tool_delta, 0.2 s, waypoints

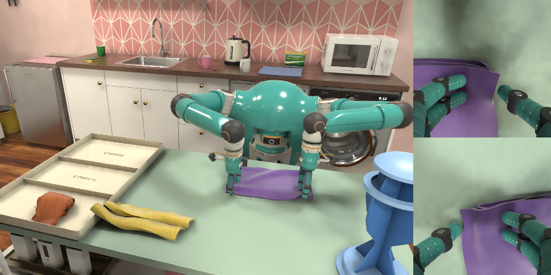R 99 584 898, 6 97 23, 24 -24 94, 48, tips 0 -34 145, 12 32 147, -12 32 147. L 333 574 852, -3 99 -10, -25 -10 -96, 38, tips 0 28 145, 12 -27 146, -12 -27 146. Base. Camera 1408, 0 41 91, 100 -1 0

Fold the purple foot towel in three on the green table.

R500505503496500500492t500504501i500495500m500495500 L500498499499500500493t500495498i500504499m500504499 B500500500
